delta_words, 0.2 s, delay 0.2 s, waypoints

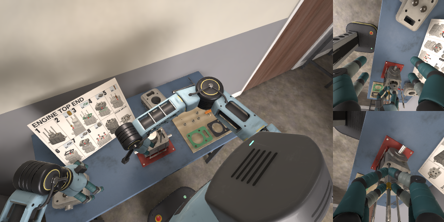R -57 723 279, 16 96 23, -85 1 52, 0, tips 19 -6 130, 19 6 130, -19 12 131, -19 -11 131. L -230 641 116, 15 98 14, -69 0 73, 82, tips 19 49 131, 19 -49 131, -19 -49 131, -19 49 131. Base. Camera 923, 5 84 54, 100 -6 0

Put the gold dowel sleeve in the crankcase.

R right 1 down 59 tipaway 2 tipright 1t500503499i500493496m500489495r500510495 L right 1 away 1 open 1t500500500i500500500m500500500r500500500 B500500500
